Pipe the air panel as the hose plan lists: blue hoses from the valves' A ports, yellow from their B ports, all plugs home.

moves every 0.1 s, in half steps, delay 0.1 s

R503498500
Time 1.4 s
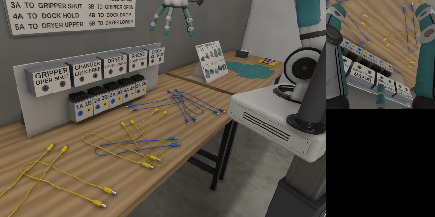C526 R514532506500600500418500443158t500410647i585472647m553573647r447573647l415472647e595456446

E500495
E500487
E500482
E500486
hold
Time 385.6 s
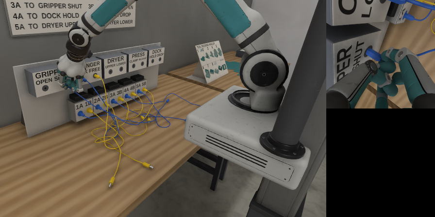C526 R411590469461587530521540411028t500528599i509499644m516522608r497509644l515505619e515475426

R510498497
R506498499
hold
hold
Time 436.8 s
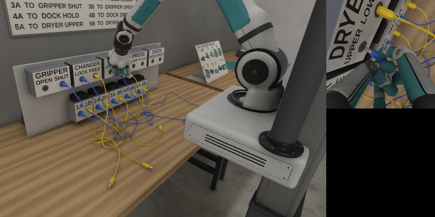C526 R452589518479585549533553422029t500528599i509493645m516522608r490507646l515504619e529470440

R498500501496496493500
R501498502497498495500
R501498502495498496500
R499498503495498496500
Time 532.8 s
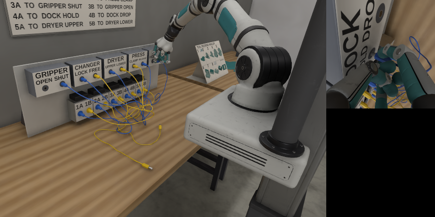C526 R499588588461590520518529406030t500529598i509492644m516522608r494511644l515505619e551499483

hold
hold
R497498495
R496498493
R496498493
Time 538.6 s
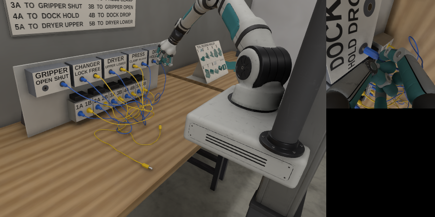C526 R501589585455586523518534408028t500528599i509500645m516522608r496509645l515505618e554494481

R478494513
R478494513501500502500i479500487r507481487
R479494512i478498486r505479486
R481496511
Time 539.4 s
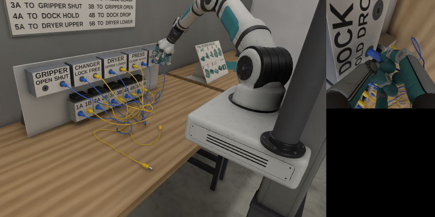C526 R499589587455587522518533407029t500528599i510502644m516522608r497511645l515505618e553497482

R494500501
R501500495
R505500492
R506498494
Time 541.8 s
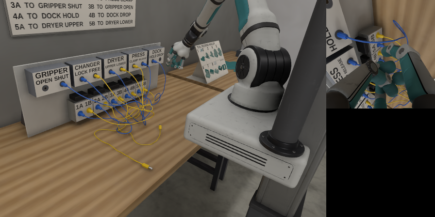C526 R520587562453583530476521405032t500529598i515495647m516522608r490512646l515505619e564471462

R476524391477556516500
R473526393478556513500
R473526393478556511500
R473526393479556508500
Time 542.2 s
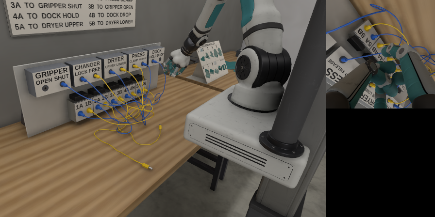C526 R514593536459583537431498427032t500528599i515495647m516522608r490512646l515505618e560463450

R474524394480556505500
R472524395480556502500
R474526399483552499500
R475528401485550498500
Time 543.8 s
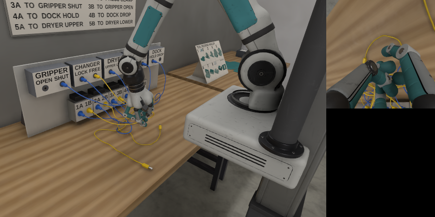C526 R492616446531595506428520566032t500529598i515495647m516522608r490512646l515505619e521470425

R474540411483536480500
R477554423485536479500
R484558451488528484500
R492554484492518491500
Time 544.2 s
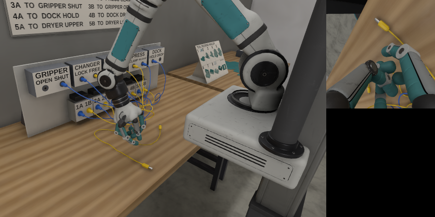C526 R487626426545588486452537580032t500529598i515495647m516522608r490512646l515505619e507483424

R500534500496510498500
R502512503498504501500
hold
hold
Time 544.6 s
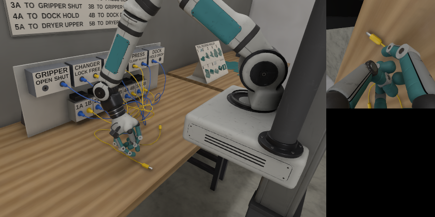C526 R487632425547586481459540582032t500529598i515495647m516522608r490512646l515505619e504488425

hold
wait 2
R502498503
hold
hold
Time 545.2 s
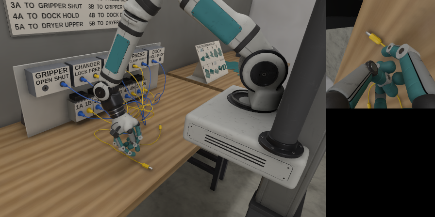C526 R487632426546587481458540581032t500529598i515495647m516522608r490512646l515505619e504488426

R513506494500504500500
R526514489500508500500
R535518484500512500500
R534520482500512500500
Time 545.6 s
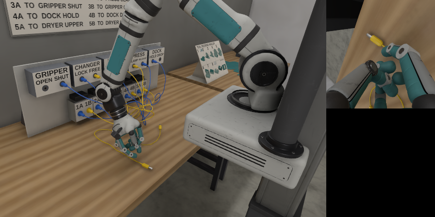C526 R490634424546586479462540583032t500529598i515495647m516522608r490512646l515505619e504488426

R530522484500510500500
R523520488498508501500
R516518492498506501500
R510518497
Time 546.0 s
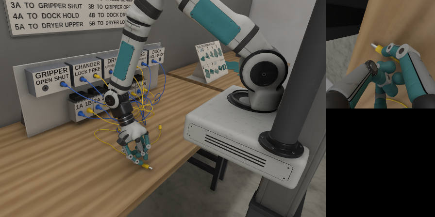C526 R495639421544586475468541585032t500529598i515495647m516522608r490512646l515505619e503490427

R508518498
R506516499
hold
R503502501
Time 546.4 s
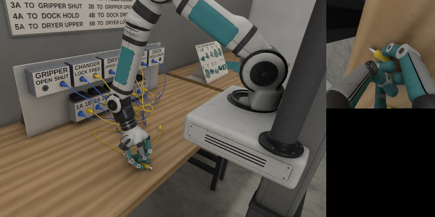C526 R496643420544586475469541586032t500529598i514495646m516522608r490512646l515505619e501492427

Ri503501501r501502501
Ri505502501r501504502
Ri493505499r508493499
Ri484508491r511488493
Rr510490493
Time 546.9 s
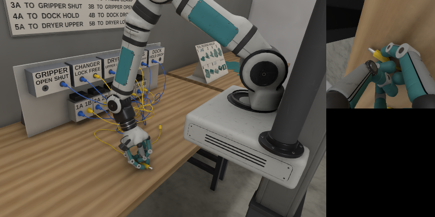C526 R496643420544586475469541586030t500529598i513495647m516522608r492510647l515505619e501492427

Ri487508491r510493493
hold
Ri489508492
hold
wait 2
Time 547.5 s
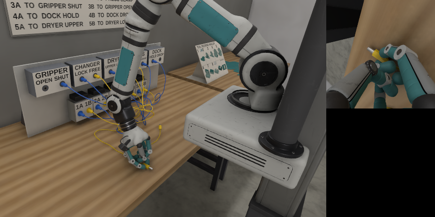C526 R496643420544586475469541586030t500529598i511494646m516522608r491508646l515505619e501493427

hold
Ri482508487r513486488
Rr513486487
hold
Rr514487488
Ri484510488r514488489
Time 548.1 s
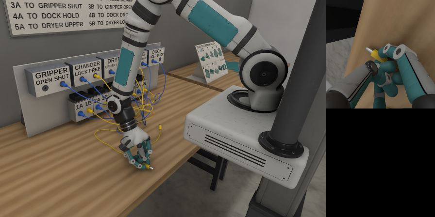C526 R496643420544586475469541586029t500529598i510493645m516522608r490506645l515505619e501493427

hold
hold
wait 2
R502496499
R502494499
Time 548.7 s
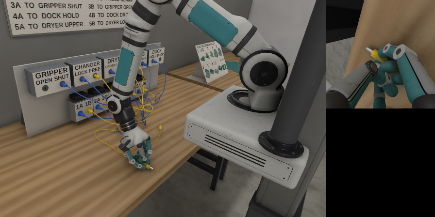C526 R496643420544586475469541586029t500529598i510493645m516522608r490507645l515505619e501492427

R503494501
R503488501
R503466501
R500442500501496502500
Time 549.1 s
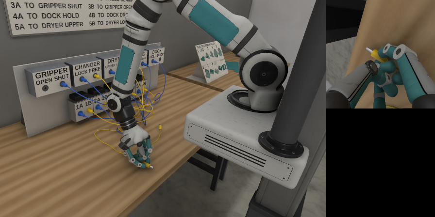C526 R496639420544586475468541586029t500529598i510493645m516522608r490507645l515505619e503489427

R494426501500480512500
R488426503496466521500
R492452502497474514500
hold
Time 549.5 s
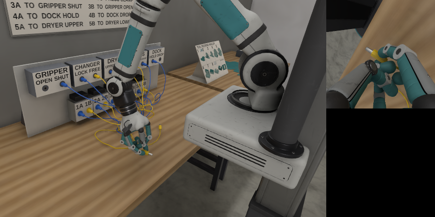C526 R494626421538590481450537578029t500529598i510493645m516522608r490507645l515505619e512477422

R501498502500498500500
hold
hold
hold
hold
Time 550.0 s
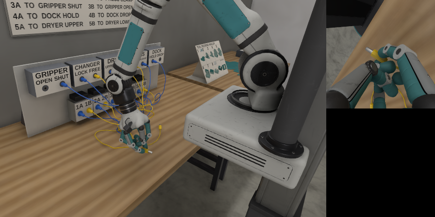C526 R494626421538590481449537578029t500529598i510493645m516522608r490507645l515505619e513477422

R486478504497480511500
R466458509496458521500
R452454513498444527500
R439458516498436527500
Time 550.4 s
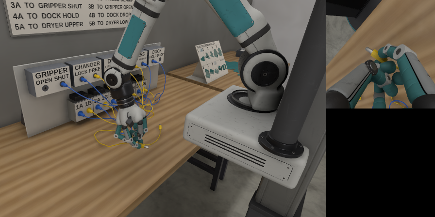C526 R487619423530595489426530560029t500529598i510493645m516522608r490507645l515505619e518471419

R433460517499432526500
R433464517502430522500
R436466518503430521500
R438466517504430519500
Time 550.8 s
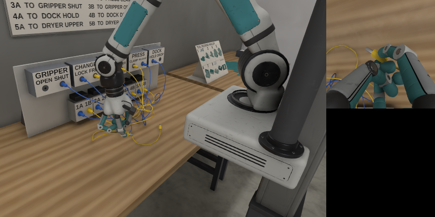C526 R471611427515599502402515512029t500529598i510493645m516522608r490507645l515505619e522468416

R439464516506430517500
R439466516509430515500
R439466516510430513500
R438466517512430512500
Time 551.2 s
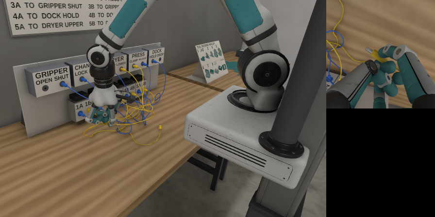C526 R456604430501599511408505460029t500528599i510493645m516522608r490507645l515505618e524466414

R438466517513430511500
R438466517517430509500
R436466518520430509500
R434464519521430508500
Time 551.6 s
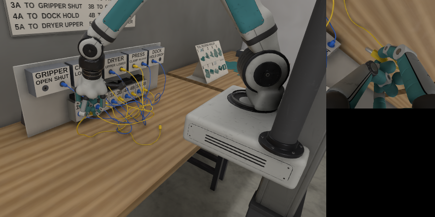C526 R439596435483596520447509415029t500529598i510493645m516522608r490507645l515505619e524466413

R431462518522430505500
R428462520524432504500
R422468529528434504500
R418474538531436505500
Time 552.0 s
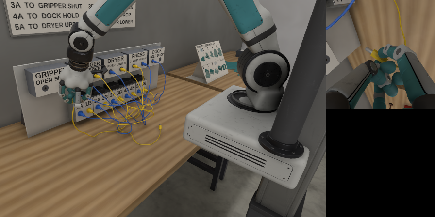C526 R424589439470592525490523403029t500528599i510493645m516522608r490507645l515505618e522468414

R417486548528446504500
R422496552524458502500
R439504546516476500500
R458504535505492501500
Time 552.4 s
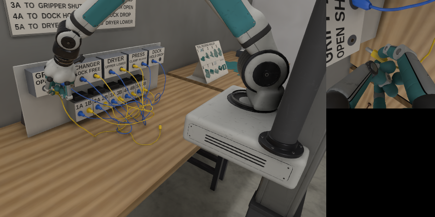C526 R406588450461587530520540411029t500529598i510493645m516522608r490507645l515505619e513475417

R481500519
R499498505501500502500
R504498500
hold
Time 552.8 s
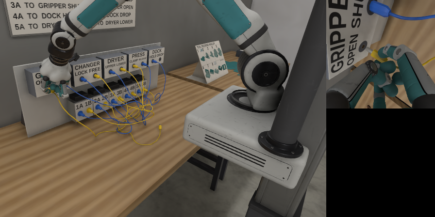C526 R403589452460587530521541411029t500528599i510493645m516522608r490507645l515505618e512477418

hold
hold
hold
R504496500
hold
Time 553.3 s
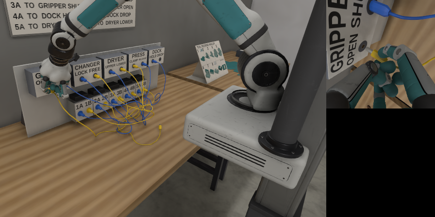C526 R403588452460587530521541411029t500529598i510493645m516522608r490507645l515505619e512477418

hold
hold
R499498503498496501500
R497498507497494499500
R495498508498494497500
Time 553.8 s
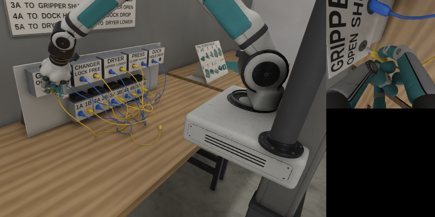C526 R403589452460587529522540411029t500528599i510493645m516522608r490507645l515505618e511477419

R495498508499496498500
R495498508
R497498507
R499498505
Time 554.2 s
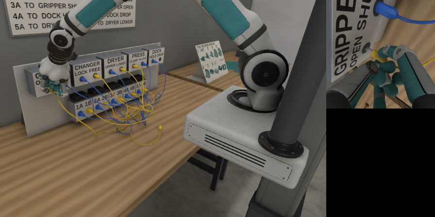C526 R401589454460588527525539411029t500529598i510493645m516522608r490507645l515505619e510478420

hold
hold
R504496500
R507496496
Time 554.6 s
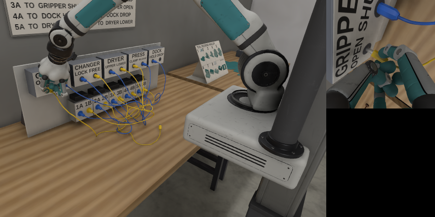C526 R401589454460588527525539411029t500529599i510493645m516522608r490507646l515505619e510478420

R507500496
R505502497
R502500499
R499498503
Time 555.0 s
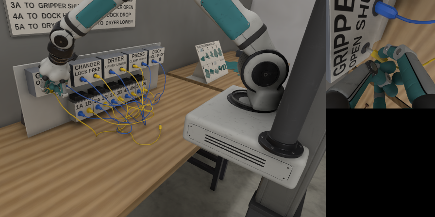C526 R401589453460588527525539411029t500529598i510493645m516522608r490507646l515505619e510478420

R498498504
R498498504
hold
hold
